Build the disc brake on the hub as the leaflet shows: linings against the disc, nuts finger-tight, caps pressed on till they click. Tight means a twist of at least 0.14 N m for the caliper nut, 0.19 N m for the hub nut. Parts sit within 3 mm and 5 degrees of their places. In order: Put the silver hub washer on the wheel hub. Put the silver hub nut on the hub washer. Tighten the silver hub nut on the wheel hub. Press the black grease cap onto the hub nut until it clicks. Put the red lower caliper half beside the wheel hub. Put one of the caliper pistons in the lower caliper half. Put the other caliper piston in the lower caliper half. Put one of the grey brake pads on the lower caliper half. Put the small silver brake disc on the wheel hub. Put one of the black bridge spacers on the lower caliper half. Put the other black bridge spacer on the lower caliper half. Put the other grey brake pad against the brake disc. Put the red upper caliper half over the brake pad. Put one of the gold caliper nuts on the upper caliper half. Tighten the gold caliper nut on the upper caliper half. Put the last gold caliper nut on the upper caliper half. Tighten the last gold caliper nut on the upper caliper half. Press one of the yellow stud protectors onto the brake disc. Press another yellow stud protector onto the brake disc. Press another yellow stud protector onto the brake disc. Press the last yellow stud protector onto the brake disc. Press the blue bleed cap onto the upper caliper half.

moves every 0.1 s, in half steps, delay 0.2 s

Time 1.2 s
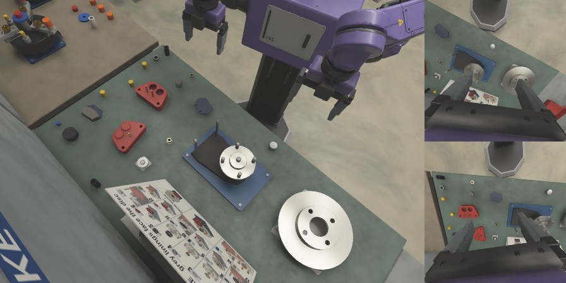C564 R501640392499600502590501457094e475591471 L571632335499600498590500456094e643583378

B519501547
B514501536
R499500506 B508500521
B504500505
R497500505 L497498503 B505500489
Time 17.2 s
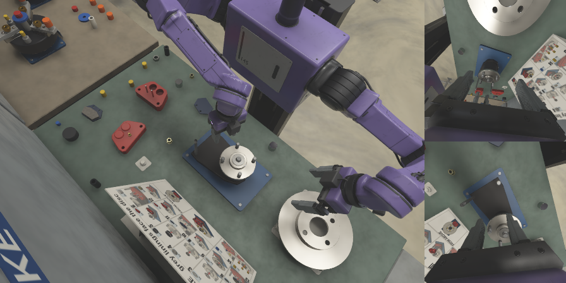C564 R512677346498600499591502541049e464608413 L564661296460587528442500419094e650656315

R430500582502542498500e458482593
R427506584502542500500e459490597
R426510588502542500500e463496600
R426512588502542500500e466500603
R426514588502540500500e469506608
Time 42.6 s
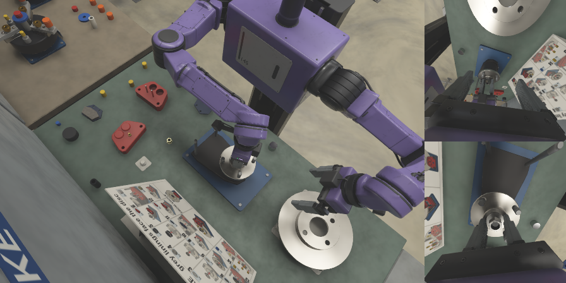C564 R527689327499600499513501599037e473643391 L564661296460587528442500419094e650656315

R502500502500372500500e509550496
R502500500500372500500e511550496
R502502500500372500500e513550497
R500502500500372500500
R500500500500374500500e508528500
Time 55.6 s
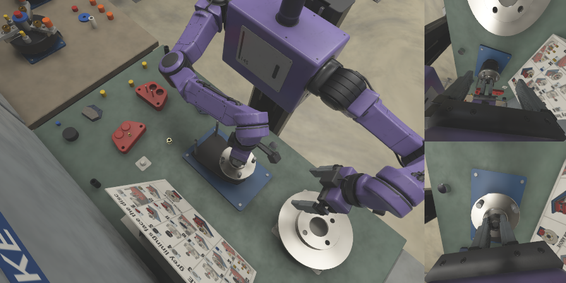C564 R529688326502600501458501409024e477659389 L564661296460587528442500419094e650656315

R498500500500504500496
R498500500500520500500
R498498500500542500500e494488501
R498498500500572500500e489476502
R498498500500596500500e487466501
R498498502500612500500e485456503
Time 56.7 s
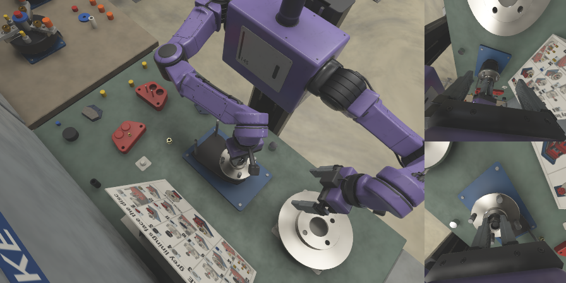C564 R528688326502600499402502481024e474648390 L564661296460587528442500419094e650655315

R500498502500622500500e497448505
R500498502500620500500e501450504
R500498502500620500500e503450505
R502498502500620500500e505450505
R502498500500620500500e507448506
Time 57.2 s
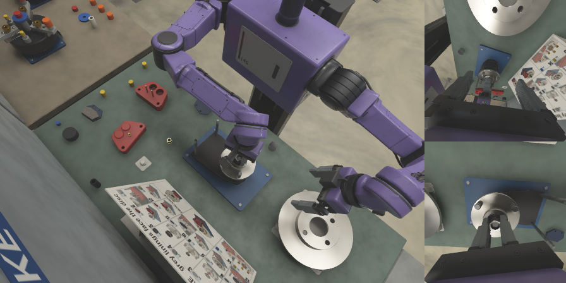C564 R527688326500600498423502563024e473638391 L564661296460587528442500419094e649656315

R502498500500620500500e509448504
R502498500500620500500e511450507
R502498500500620500500e515450507
R502498500500620500500e517452508
R502498500500620500500e519450508
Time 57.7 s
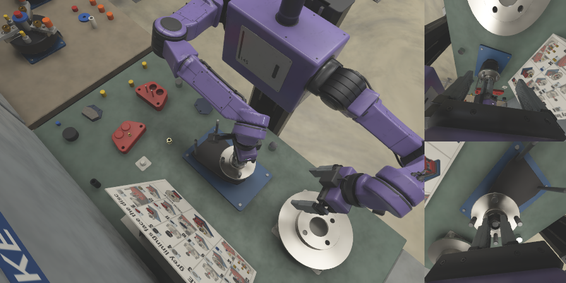C564 R526688327498600498499502600024e475627392 L564661296460587528442500419094e650656315

R502498498500620500500e521452507
R502498498500620500500e523452507
R502498498500622500500e527452508
R502498498498622500500e528452511
R502498498498620500500e532454512
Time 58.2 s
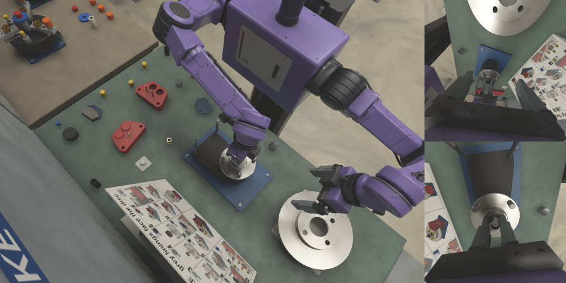C564 R527688329498600500576502565024e480617394 L564661296460587528442500419094e650656315

R502498498498620500500e535456510
R502498498500620500500e537456510
R500498498500620500500e539458511
R500496498500620500500e542460512
R500496498500620500500e540466511
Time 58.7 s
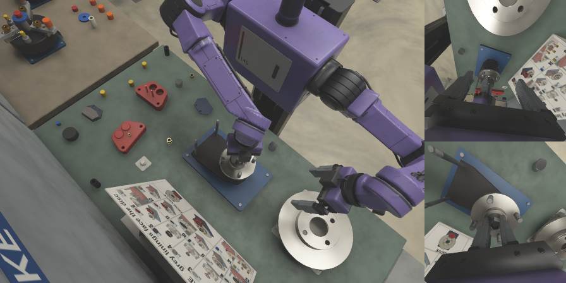C564 R528688329499600502599501484024e487608396 L564661296460587528442500419094e650656315

R500496498500620500500e529476509
R500496498498620500500e514488503
R500496498500620500500e504496501
R500496498500620500500e498500500
R500496498500620502500e500498500
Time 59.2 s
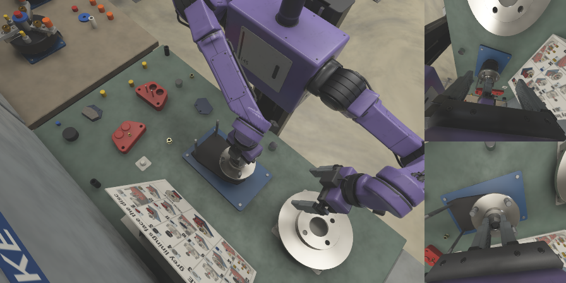C564 R529688328501600502551501414024e492604397 L564661296460587528442500419094e650656315

R500496500500618502500e504496501
R498496500500602500500e503496503
R498494500500580500500e505494503
R498494500500548500500e505496503
R498494500500524500500e504496501
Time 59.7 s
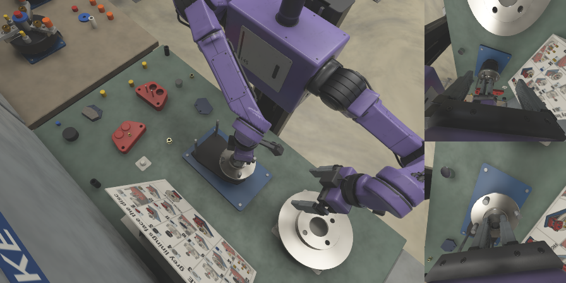C564 R529688327502600501472501404024e493604397 L564661296460587528442500419094e650656315

Re502498500
hold
hold
hold
R500494500500500500515
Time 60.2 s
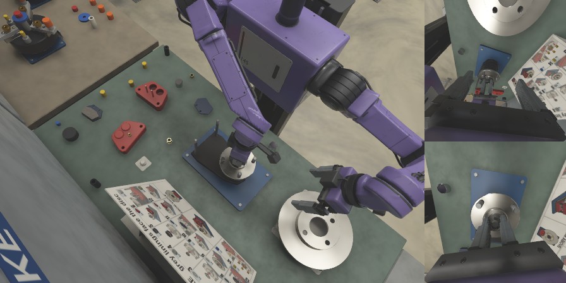C564 R529688326502600501457501410024e493603397 L564661296460587528442500419094e650656315

R500494500500500500513
hold
R500500502
R500500502500490500500
R498498502500476500500
R500496502500460500500
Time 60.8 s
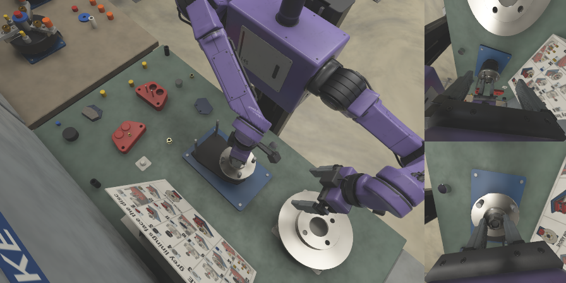C564 R529688326502600501457501410037e493603397 L564661296460587528442500419094e650656315

R500496502500446500500e478516497
R500498500500428502500e471524493
R500500500500404500500e461534491
R500500500500384500500e460540489
R500500500500372500500e458544488
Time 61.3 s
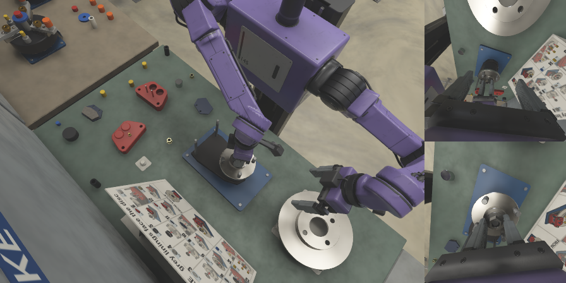C564 R529687327501600501492501400037e488607397 L564661296460587528442500419094e650656315

R500500500500370500500e461548489
R500500500500368500500e463550490
R498500500500368500500e467552490
R498500500500368500500e471552491
R498500500500368500500e474552490
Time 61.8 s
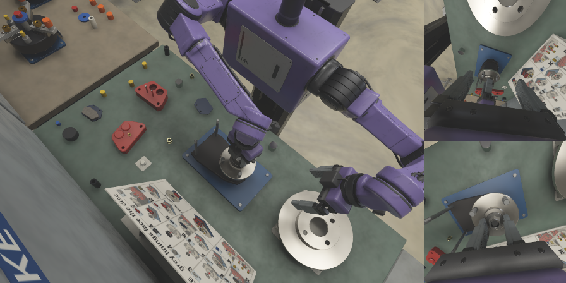C564 R529687328500600502575501433037e480616394 L564661296460587528442500419094e650656315

R500500500500368500500e478554491
R502502500500368502500e480554489
R502502500500368502500e483554492
R500500500500368500500e485552493
R500500502500368500500e489554493
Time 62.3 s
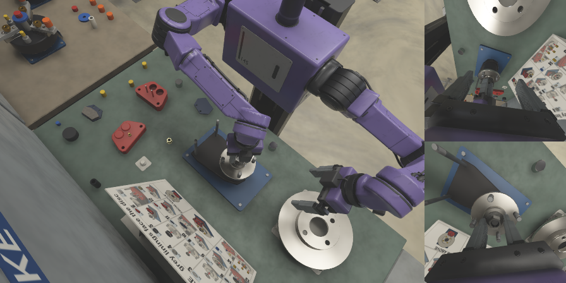C564 R528687328498600501597501523037e475628392 L564661296460587528442500419094e650656315

R500500502500368500500e491554494
R500500502500368500500e495554495
R500500500500368500500e499550494
R500500500500368502500e501552494
R500500500500368502500e503552495
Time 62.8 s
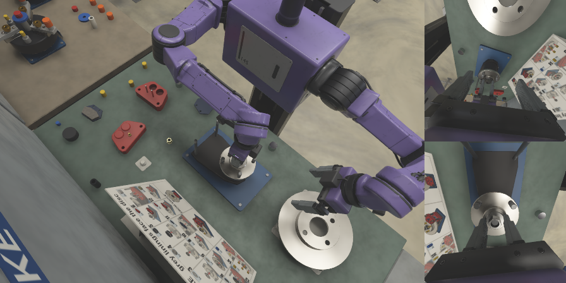C564 R527687328499600499537501593037e473639391 L564661296460587528442500419094e650656315

R500500500500368500500e505554495 Le498500500
R500500500500368500500e507552495
R500500500500368500500e509552496 Le502496502
R500502500500368500500e513552497
R500500500498368500500e509538498
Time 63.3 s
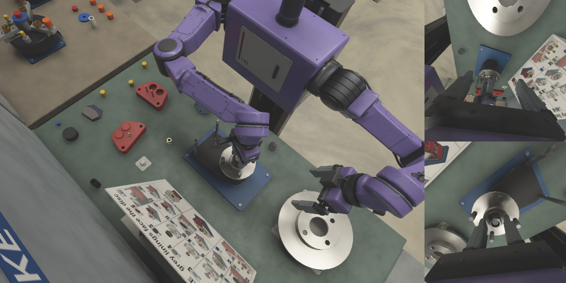C564 R527687327500600498445501584037e475650390 L564661296460587528442500419094e649657315

R500500500498368500500e507522497
R500500500500368500500e502510500
R500498500500368502500e502502500
R500500502500368502500e500500500
R500500502500368500500e500500500
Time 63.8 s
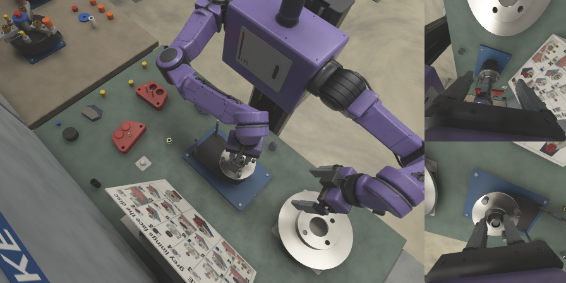C564 R528687326501600499400502503037e476655389 L564661296460587528442500419094e650656315

R500502502500368500500e500506500
R498500500500378500500e504516501
R500500500500398500500e508524500
R500500498500430500500
R500500500500460500500
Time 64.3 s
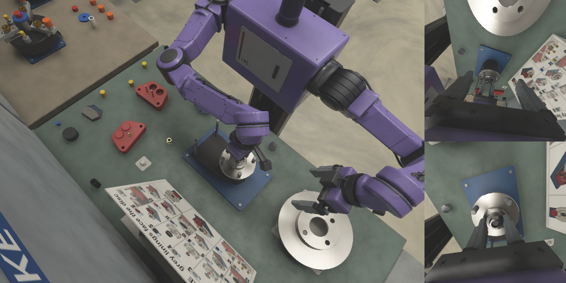C564 R529687326502600500437501422037e477657390 L564661296460587528442500419094e650656315

hold
hold
R500500500500500500496
R500500500
hold
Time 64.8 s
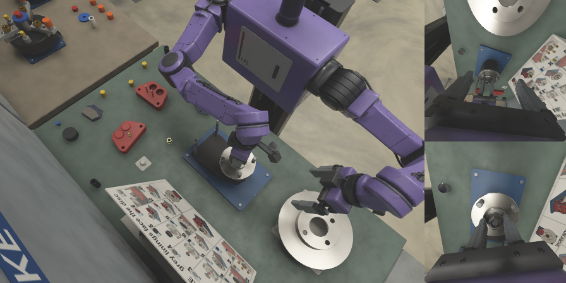C564 R529687326502600500458501409037e477659389 L564661296460587528442500419094e650656315

R500500500500500500496
hold
R500500500500500500496
hold
R498500500500500500496
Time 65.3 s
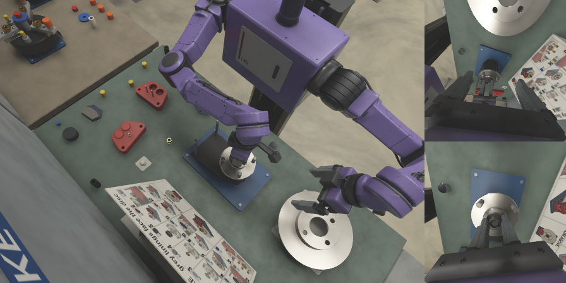C564 R529687326502600501458501409025e478659389 L564661296460587528442500419094e650656315

hold
R498500500500500500496
R498500500500512500500
R498498500500530500500
R498498500500558500505
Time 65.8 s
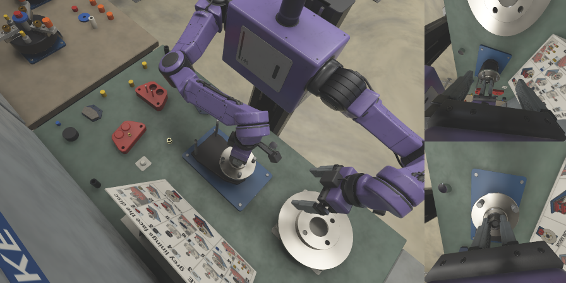C564 R529687326502600501457501410024e477658389 L564661296460587528442500419094e650656315

R498498500500584500500e487468503
R498498500500606500500e487462503
R498498500500616500500e487456503
R500498500500620500500e489454504
R500498500500622500500e489452502
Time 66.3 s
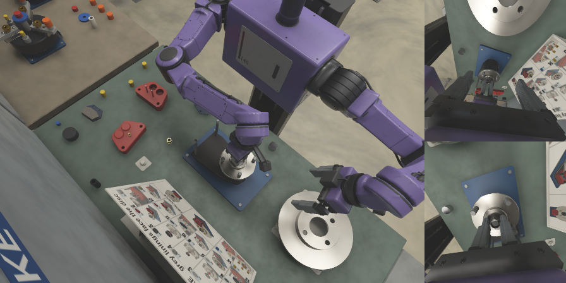C564 R528687326502600499414501449024e475652390 L564661296460587528442500419094e650656315

R500498500500622500500e493450505
R500498500500620500500e492450506
R500498502500620500500e494450507
R500498502500620500500e499450506
R500498502500620500500e501450506
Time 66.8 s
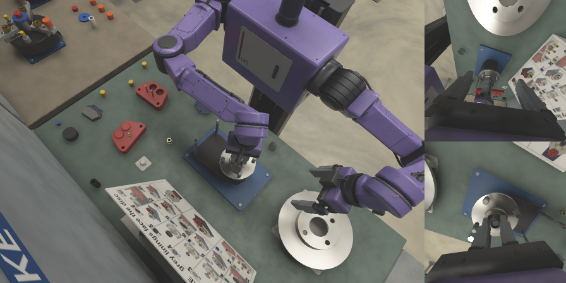C564 R527687326501600498406501533024e473642391 L564661296460587528442500419094e650656315

R502498500500620500500e503450507
R502498500500620500500e507450506
R502498500500620500500e509450506
R502498500500620500500e511450507
R502498500500620500500e513450507
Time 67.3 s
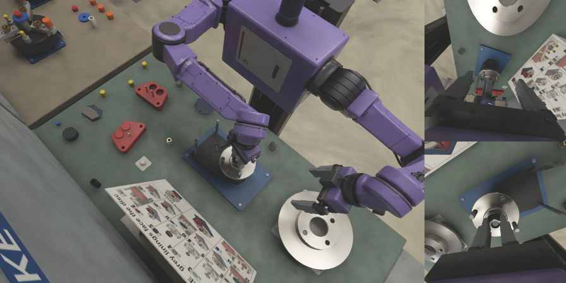C564 R526687327499600498465502593024e474632392 L564661296460587528442500419094e650656315

R502498500500620500500e515450507
R502498498500620500500e519450508
R504498499500620500500e521450507
R504498499500622500500e525452508
R502498498500622500500e527452508
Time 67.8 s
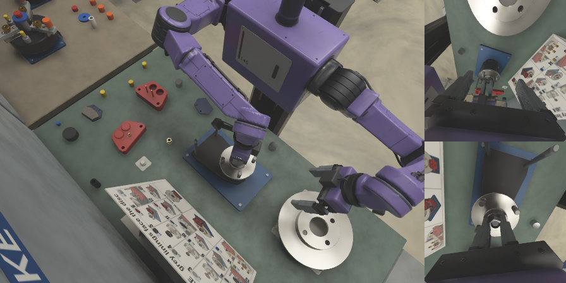C564 R526688328498600499549501587024e477621393 L564661296460587528442500419094e650656315

R502498498500620500500e529454509
R503498497500620500500e533454510
R503498497500620500500e535454510
R503496497498620500500e539456511
R503496497498620500500e540458511
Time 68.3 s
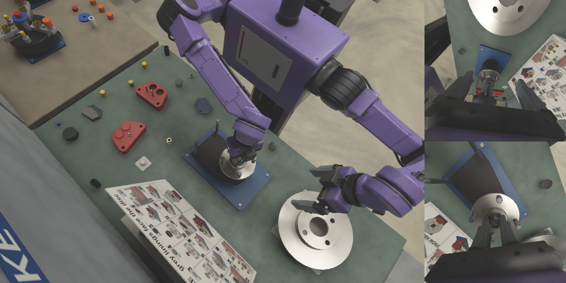C564 R528688329498600501598501519024e483612395 L564661296460587528442500419094e650656315

R503496497498620500500e542460512
R503496497498620500500e543462510
R501496496500620500500e529474507
R501496496500620500500e516488504
R501496496500622500500e504498501
